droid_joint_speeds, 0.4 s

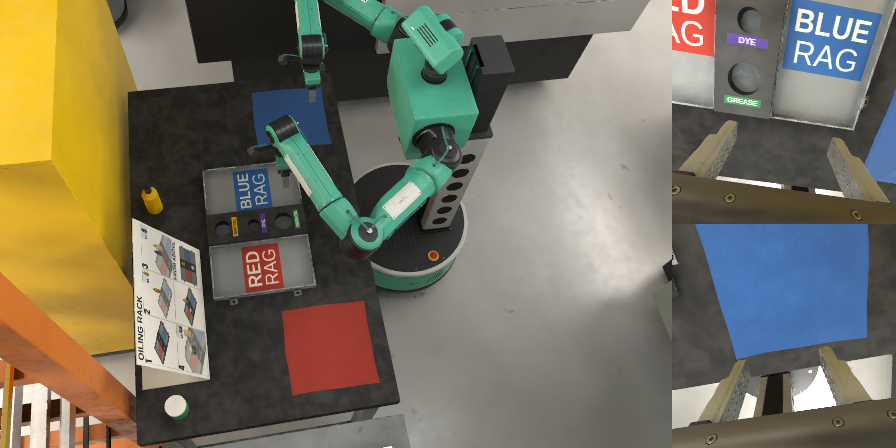R joints 103 42 -84 127 -73 96 -94, 418 -138 174, 0 0 -100, 0 -100 0, 68. L joints 102 43 -81 105 -77 104 -116, 547 194 212, 0 0 -100, -1 -100 0, 88. Torso joints 557. Base. Camera 643 1214 1842, -12 -44 -89, -99 16 6

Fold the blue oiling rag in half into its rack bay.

[-0.07, 0.04, -0.05, 0.08, -0.10, -0.06, 0.03, 0.43, -0.03, -0.43, -0.11, -0.24, -0.07, -0.14, 0.17, 0.32, 0.000, 0.000, 0.000, 0.000]
